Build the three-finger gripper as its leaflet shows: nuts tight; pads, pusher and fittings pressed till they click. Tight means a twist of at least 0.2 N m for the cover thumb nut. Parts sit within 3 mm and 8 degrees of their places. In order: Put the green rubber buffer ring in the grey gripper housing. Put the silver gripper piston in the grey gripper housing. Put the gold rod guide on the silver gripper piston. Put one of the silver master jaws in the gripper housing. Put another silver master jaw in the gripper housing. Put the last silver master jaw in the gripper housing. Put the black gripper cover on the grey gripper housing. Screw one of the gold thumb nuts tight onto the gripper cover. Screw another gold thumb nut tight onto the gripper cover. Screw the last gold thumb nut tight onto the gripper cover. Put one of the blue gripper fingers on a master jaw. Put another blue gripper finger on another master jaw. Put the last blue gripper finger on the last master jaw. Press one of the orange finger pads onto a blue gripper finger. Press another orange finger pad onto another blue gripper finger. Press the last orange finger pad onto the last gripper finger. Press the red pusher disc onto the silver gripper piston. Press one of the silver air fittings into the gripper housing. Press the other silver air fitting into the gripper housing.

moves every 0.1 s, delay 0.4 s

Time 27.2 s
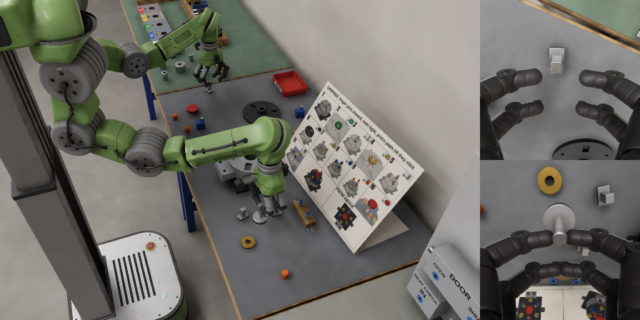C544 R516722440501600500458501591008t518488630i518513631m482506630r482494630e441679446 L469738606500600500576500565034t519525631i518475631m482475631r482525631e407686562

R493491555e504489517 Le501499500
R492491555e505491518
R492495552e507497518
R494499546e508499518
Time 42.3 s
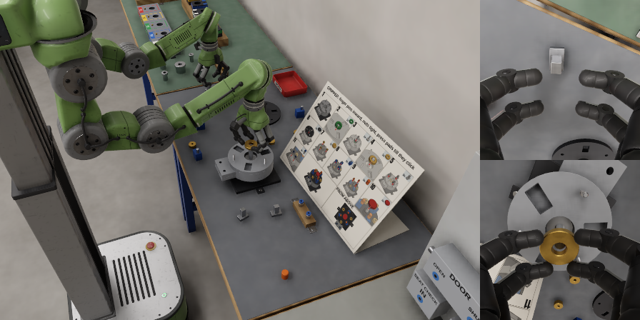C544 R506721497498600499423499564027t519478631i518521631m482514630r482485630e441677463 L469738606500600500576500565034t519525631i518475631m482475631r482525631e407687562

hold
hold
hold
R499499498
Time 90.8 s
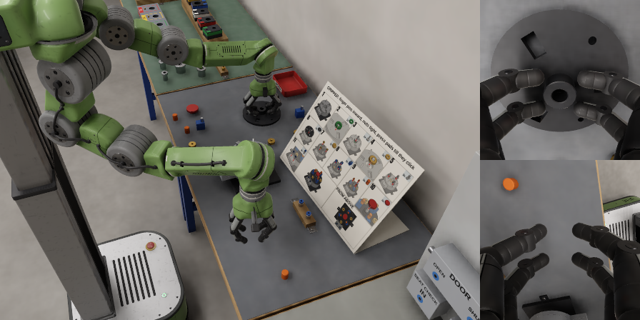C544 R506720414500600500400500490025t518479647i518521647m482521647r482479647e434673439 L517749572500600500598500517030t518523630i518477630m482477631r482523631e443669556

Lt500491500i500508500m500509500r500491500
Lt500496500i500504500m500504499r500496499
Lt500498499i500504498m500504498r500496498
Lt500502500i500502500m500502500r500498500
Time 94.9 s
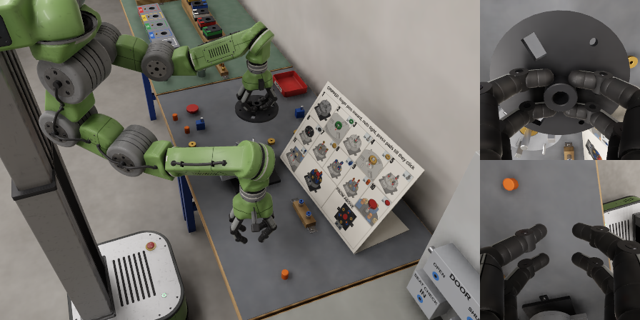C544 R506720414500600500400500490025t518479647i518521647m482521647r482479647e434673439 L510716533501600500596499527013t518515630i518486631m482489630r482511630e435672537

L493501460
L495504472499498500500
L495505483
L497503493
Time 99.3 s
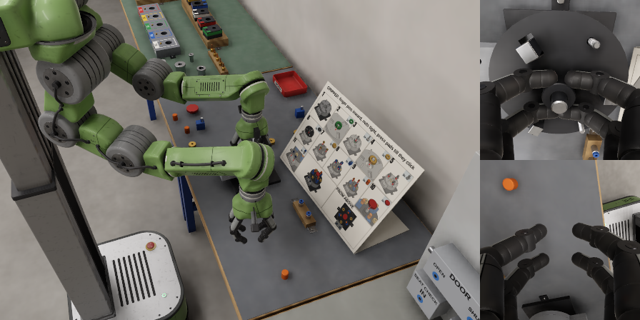C544 R505720414500600500400500490025t518479647i518521647m482521647r482479647e434673439 L506731496500600500594500535005t519511628i518490628m482494628r482504627e433677520

Lt500501501i500497502r500507503
Li500499501
hold
L499498501r500501500
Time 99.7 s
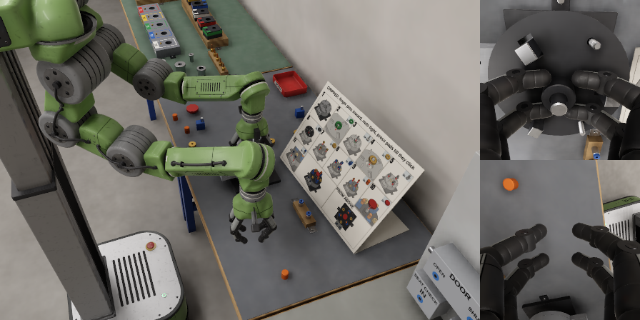C544 R506720414500600500400500490025t518479647i518521647m482521647r482479647e434673439 L506731496500600500594500535020t519519630i518483629m482485629r482513628e433677520

L499492501r500501500
L499483501
L499473501
L499468502
L498471501
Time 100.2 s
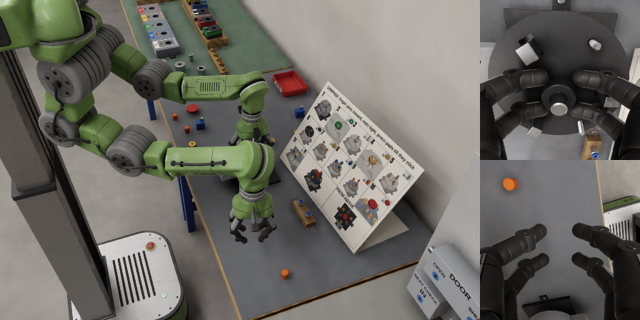C544 R506720414500600500400500490025t518479647i518521647m482521647r482479647e434673439 L506731496500600500593500536022t519519630i518481630m482481630r482518631e433677521

L498478500
L498488500
hold
hold
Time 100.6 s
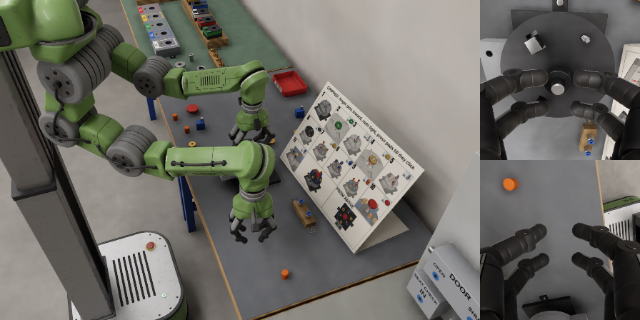C544 R506720414500600500400500490025t518479647i518521647m482521647r482479647e434673439 L506723497500600500593500536022t519519630i518481630m482481630r482519631e434674521

hold
Lt500501501i500499501
Lt500507506i500493506m500493506r500507506
Lt500518513i500477515m500477515r500523515
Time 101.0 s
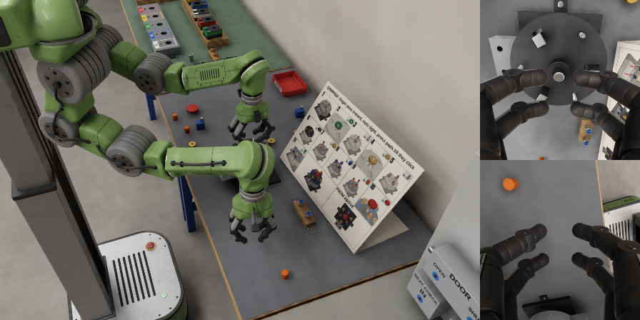C544 R506720414500600500400500490025t518479647i518521647m482521647r482479647e434673439 L506716497500600500593500536022t519519630i518481630m482481630r482519631e434672520

Lt500537516i500458516m500457517r500542517
Lt500543511i500453510m500453510r500547510
Lt500535504
Lt500521499i500483498m500483498r500517498
hold
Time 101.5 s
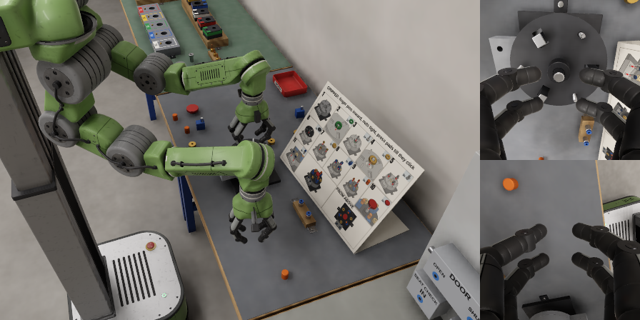C544 R506720414500600500400500490025t518479647i518521647m482521647r482479647e434673439 L506716497500600500593500536036t519526637i518474637m482474637r482526637e434672520

hold
R500496508500498500500 L495499506500498500500t500497500i500502500m500502500r500498500
R502494516500495500500 L492500514500495500500t500490500i500508500m500508500r500492500
R504494528500490500500 L487501524500492500500t500488500i500512500m500512500r500489500
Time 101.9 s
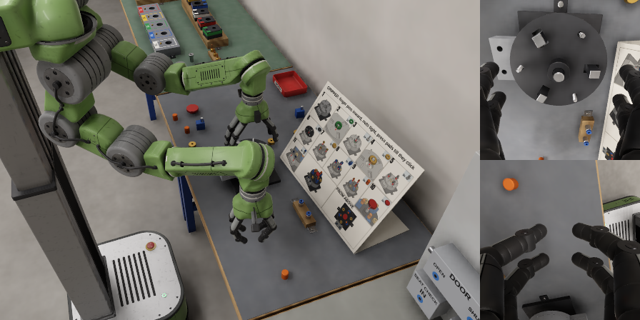C544 R506720414500600500400500490025t518479647i518521647m482521647r482479647e434673439 L506716497500600500593500536126t519572648i518427647m482428647r482572647e435672520

R505496538500487500500 L484501532500489500500t500490499i500511499m500511499r500489499
R506497547500484500500 L479503539500486500500t500493499i500511499m500511499r500490499
R506498552500481500500 L477504544500484500500t500495500i500512500m500511500r500489500
R506499556500480500500 L477504547500483501500t500495500i500513500m500512500r500488500
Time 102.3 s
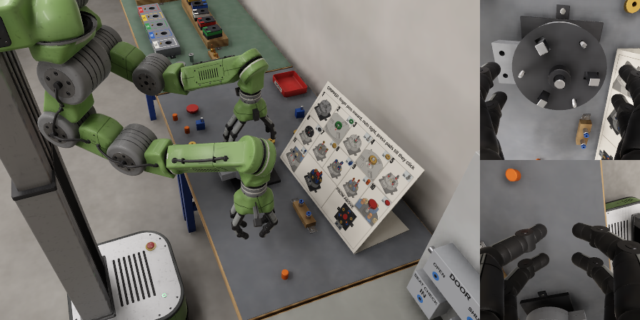C544 R506719418500600500401500485025t518479647i518521647m482521647r482479647e434672440 L504716500500600500592500540120t519567647i518432647m482432647r482568647e433673522

R507499557501480500500 L478503548500483501500t500494500i500513500m500513500r500488500
R509499556501480500500 L477504548501483501500t500493500i500512500m500512500r500488500
R510498555501481499500 L476506548501483501500t500492500i500512500m500512500r500488500
R509499556501481499500 L476505548500483501500t500491500i500512500m500512500r500488500
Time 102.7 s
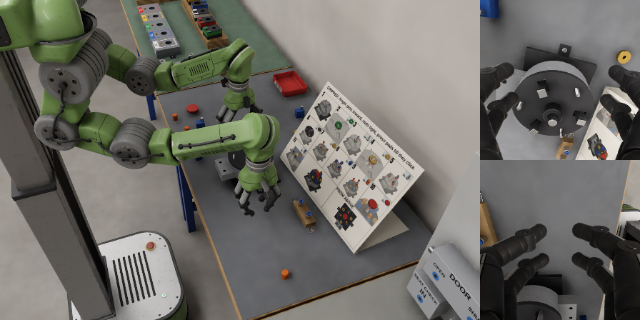C544 R509718435500600500406500465025t518479647i518521647m482521647r482479647e434672445 L497717514501600499583500555098t519558647i518444646m482444646r482556646e425679529

R509499557501480499500 L477504549500482501500t500491500i500512500m500512500r500488500
R509499557501480500500 L479502549501482501500t500491500i500512500m500512500r500488500
R510499556501480500500 L480502549501483501500t500491500i500512500m500512500r500488500
R511499555501480499500 L479502548500483500500t500488500i500510500m500511500r500489500
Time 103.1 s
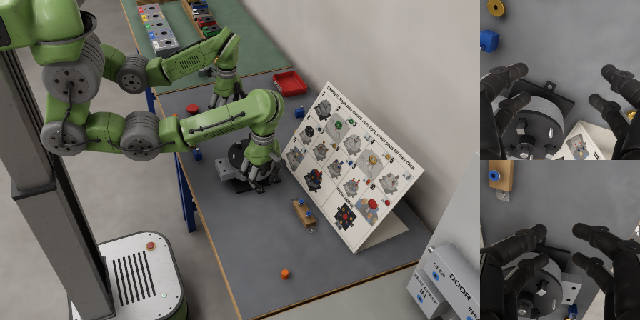C544 R513718461500600500422499437026t518479647i518521647m482521647r482479647e437671450 L487719536501600499565500576073t519549647i518461646m482460647r482540647e415683537

R510499555501481499500 L478503547500483500500t500488500i500505500m500505500r500495500
R510498556501481499500 L480503542501485501500t500488500i500503500m500504500r500496500
R511498557501480499500 L483503535501488501500t500497500i500502500
R511503557501480499500 L487502526501491501500t500496499i500509498m500509498r500490498
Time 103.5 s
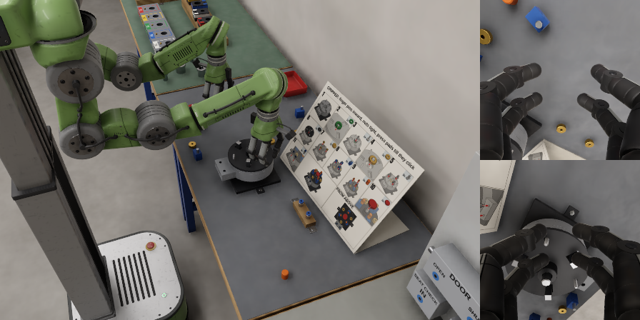C544 R517718485499600499443499418026t518479647i518521647m482521647r482479647e444669459 L478720556501600499544500590048t519538647i518474646m482474647r482527647e407685544

R511509556501481499500 L491500518501494500500t500497500i500501500m500501500r500499500
R510519551501482499500 L495499509501497500500t500495500m500499500
R509528544502484499500 Lt500496500
R505535530502488499500 L499499499t500496498i500506498m500506498r500494498
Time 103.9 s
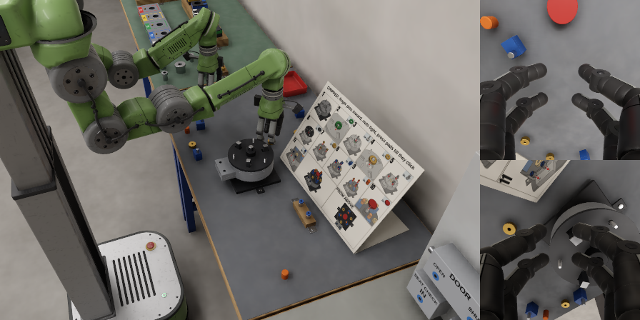C544 R521718509499600499469499405026t518479647i518521647m482521647r482479647e453666470 L470722572501600499526501597032t519527647i518479646m482479647r482522647e402687549

R502536517502492499500 Lt500498500i500499500m500499500r500501500
R499530506501495499500
R499521501501497499500
R500510499 Lm500498501
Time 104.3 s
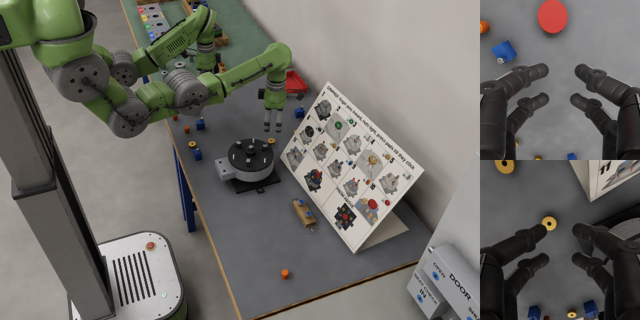C544 R525728529499600499493499400026t518479647i518521647m482521647r482479647e461662483 L469722576501600500522500598026t519522647i518480646m482480646r482520646e401687550

hold
hold
hold
hold
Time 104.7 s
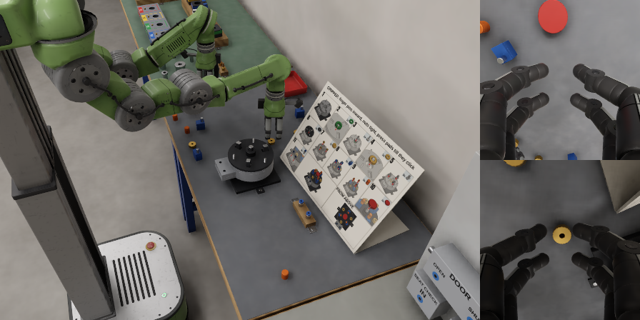C544 R524739532499600499500499400026t518479647i518521647m482521647r482479647e463664487 L469722576501600500522500598025t519521647i518480646m482480646r482520646e401687550

hold
L500499498
hold
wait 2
R496504498
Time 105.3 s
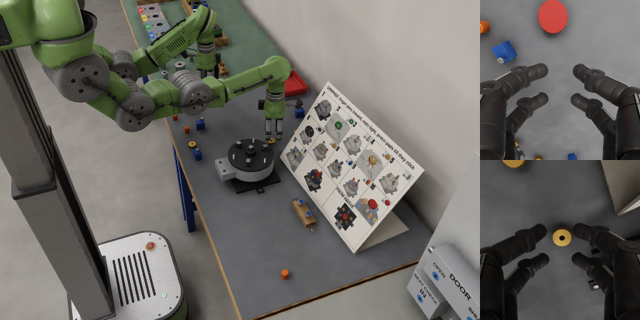C544 R525739532500600499500499400026t518479647i518521647m482521647r482479647e463665487 L469722576500600500522500598025t519521647i518480646m482479647r482521646e401687550

R494508497
R493514497
R495516498
R497515498
R500509499
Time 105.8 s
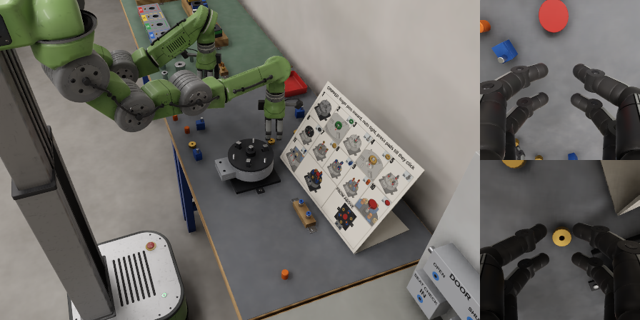C544 R525740532500600499500499400026t518479647i518521647m482521647r482479647e463665486 L469722575500600500522500598025t519521647i518480646m482479647r482521646e401687550

R500505499
hold
hold
Rt500503500i500497500m500497500r500503500
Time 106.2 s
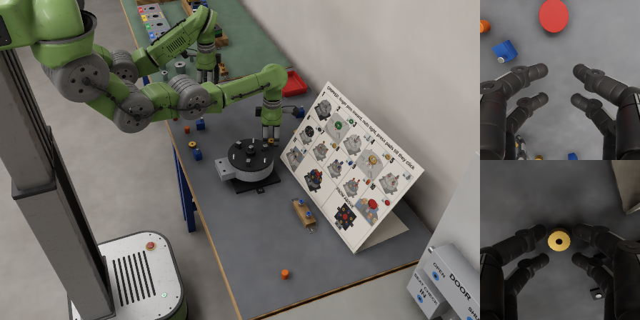C544 R523746531499600499500499400026t518479647i518521647m482521647r482479647e462668486 L469722575501600500522500598025t519521647i518480646m482479647r482521646e401687550

Rt500505500i500495500m500495500r500505500
Rt500506500
Rt500506500i500495500m500495500r500505500
Rt500505500i500495500m500495500r500505500
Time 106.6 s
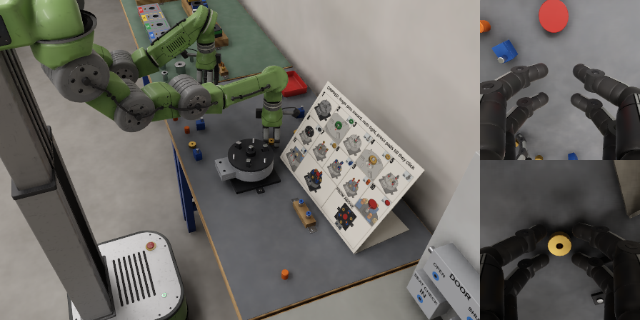C544 R523747532500600499500499400025t518479647i518521647m482521647r482479647e462668486 L469722575501600500522500598025t519521647i518480646m482479647r482521646e401687550

Rt500505500i500495500m500495500r500505500
Rt500506500i500495500m500495500r500505500
Rt500506500i500495500m500495500r500505500
R498500499t500506500i500494500m500495500r500505500
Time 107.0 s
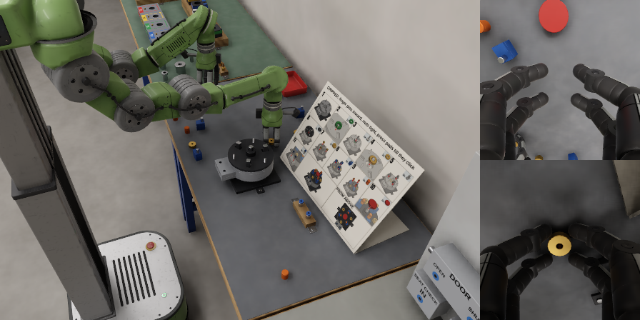C544 R523747532500600500500500400015t518485647i518516647m482516647r482484647e462668486 L469722575501600500522500598025t519521647i518480646m482479647r482521646e401687550

R499499499i500494500m500495500r500505500
Ri500494500m500494500r500505500
R499499499t500506498i500492497m500492497r500507497
Rt500512494i500484492m500485492r500515492
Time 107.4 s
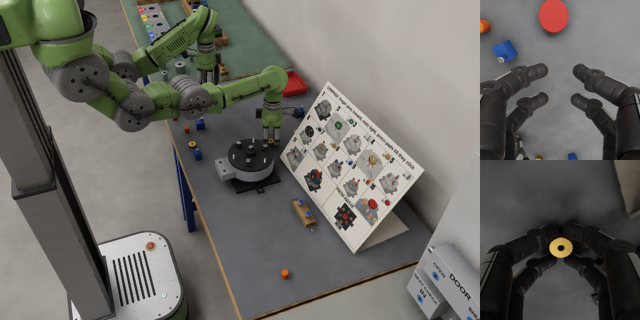C544 R523747532500600500500500400003t518492647i518511647m482511647r482489647e462668486 L469722575501600500522500598025t519521647i518480646m482479647r482521646e401687550

Rt500514493i500481490m500482490r500518490
Rt500515492i500479489m500480489r500520490
hold
hold
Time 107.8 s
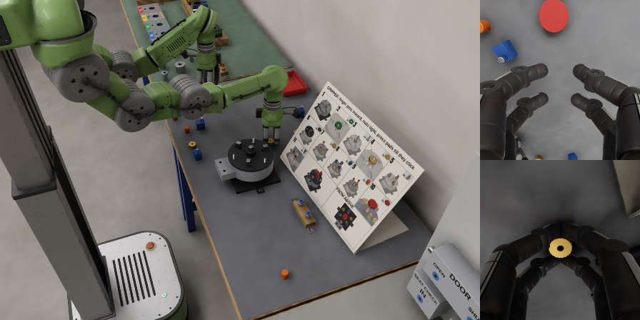C544 R523747532500600499500499400000t519494647i518508648m482507647r482493647e462668486 L469722575501600500522500598025t519521647i518480646m482479647r482521646e401687550

R499494499
R499489499
R498483498
R495477497
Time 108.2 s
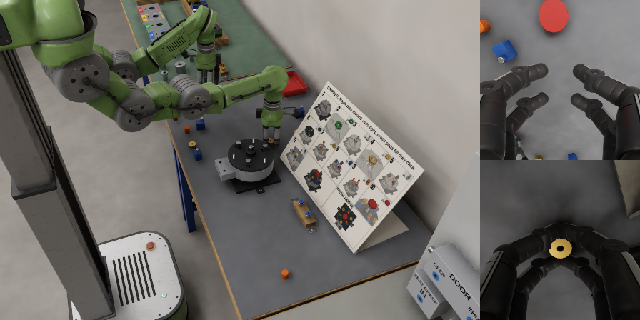C544 R523747532500600499500499400000t519496647i518506647m482506646r482495646e462668486 L469722575500600500522500598025t519521647i518480646m482479647r482521646e401687550

R489470494500499500500
R484465492500498500500
R479463487500497500500
R475463482500497501500
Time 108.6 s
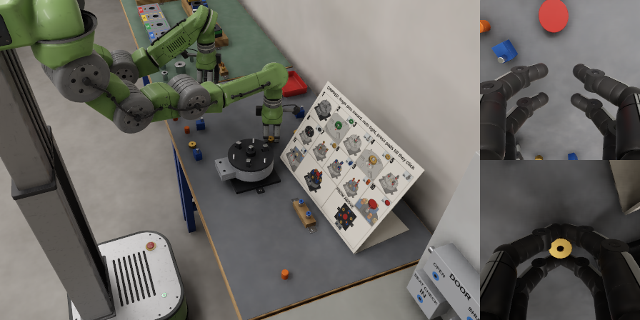C544 R523745532500600500500500400000t519496647i518506647m482506646r482495646e462668486 L469722575500600500522500598025t519521647i518480646m482479647r482521646e401687550

R474469475499497501500
R475476471499496501500
R477485469499496501500
R481491470499497501500
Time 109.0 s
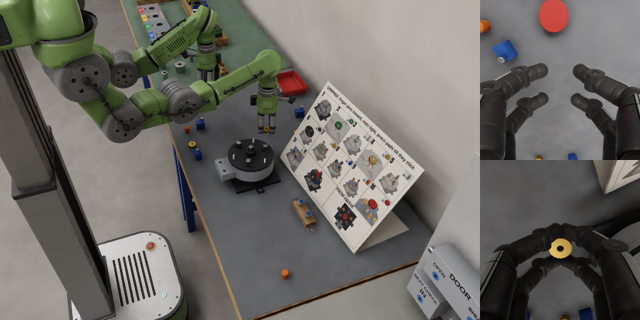C544 R519732529501600500502500400000t519496647i518506647m482506646r482495646e455668481 L469722575500600500522500598025t519521647i518480646m482479647r482521646e401687550

R486496475499498501500
R490498482
R495499491499499501500
R498500497
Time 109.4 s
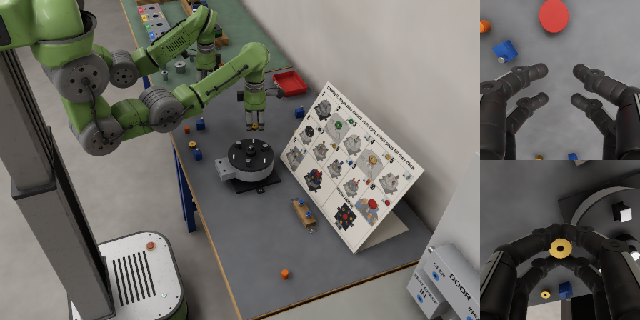C544 R509720519501600501507501400000t519496647i518506647m482506646r482495646e445669472 L469722575500600500522500598025t519521647i518480646m482479647r482521646e401687550

hold
hold
R503500499
R507502499
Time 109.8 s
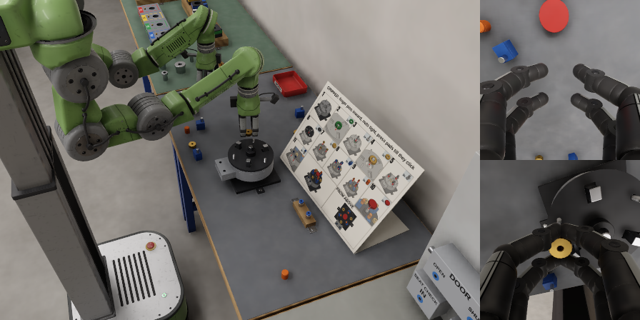C544 R504719510500600500509500400000t519496647i518506647m482506646r482495646e440669467 L469721575500600500522500598025t519521647i518480646m482479647r482521646e401687550

R509505500
R509507500
R505508500
R501507499
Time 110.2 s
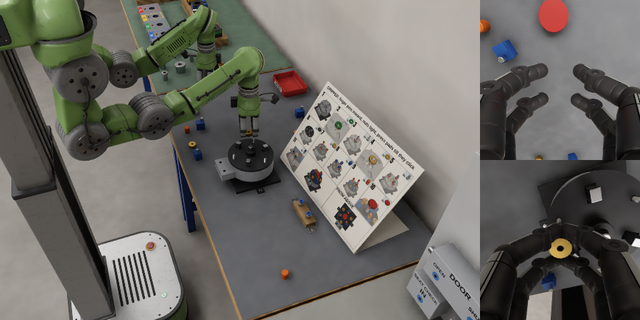C544 R504719510500600500510500400000t519496647i518506647m482506646r482495646e440669467 L469722575500600500522500598025t519521647i518480646m482479647r482521646e401687550

R499506499
R499505499
R500504499
hold
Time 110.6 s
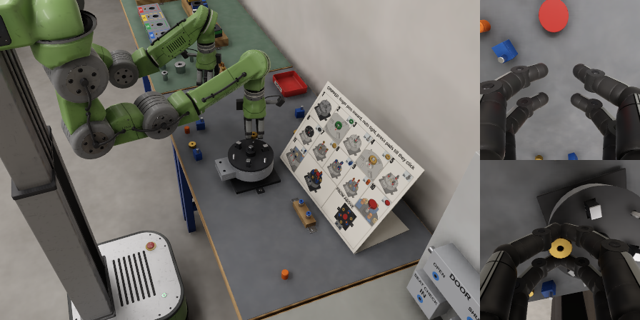C544 R508722510500600499510499400000t519496647i518506647m482506646r482495646e443670469 L469722575500600500522500598025t519521647i518480646m482479647r482521646e401687550

hold
Rt499510495i500484492m500484492r500516492
R499499499500499500500t499508496i500487493m500486493r500513493
R499499500500492500500
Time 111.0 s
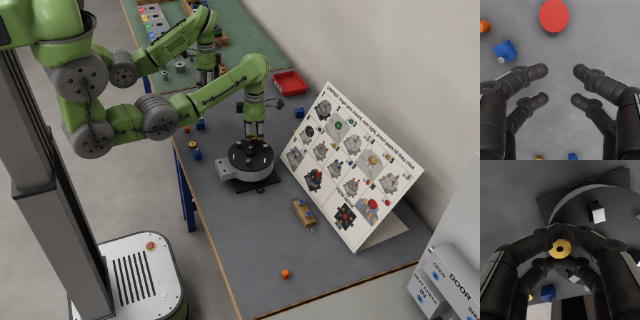C544 R508724510500600500510500400000t519498646i518504646m482506646r482495646e443671469 L469722575501600500522500598025t519521647i518480646m482479647r482521646e401687550

R500500501500485500500
R499501501500482500500r500513494
R498501500500481500500
R498502499500480500500
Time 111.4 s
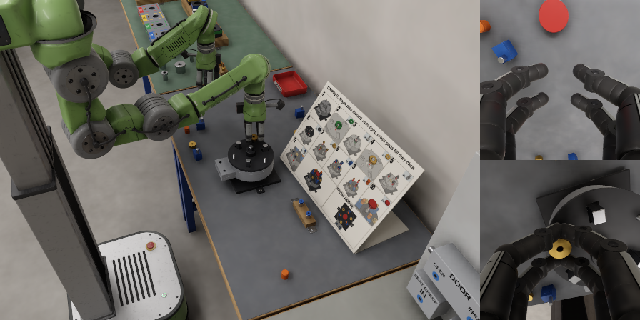C544 R508724510500600500510500401000t519498646i518505646m482506646r482495646e443671469 L469722575500600500522500598025t519521647i518480646m482479647r482521646e401687550

R498502499500480500500i500486493r500515493
R499501499500481500500t499510495i500484492m500484492r500517492
R499500499501484500500t499512494i500483491m500482491r500518491 L499499499
R499500499501497500500i500482491m500481490r500519490
